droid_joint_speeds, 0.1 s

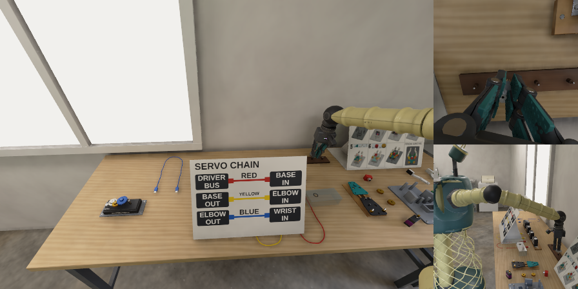R joints 118 57 37 77 113 66 30, 801 -620 890, 2 1 -100, 39 92 1, 11. Torso joints 630. Base. Head -6 37. Camera 137 -10 1493, 80 -8 -60, -10 -99 0

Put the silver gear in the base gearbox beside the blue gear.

[0.19, 0.04, -0.02, 0.13, -0.04, 0.12, 0.08, 0.93, 0.002, 0.000, 0.000, 0.00, 0.00, 0.00]
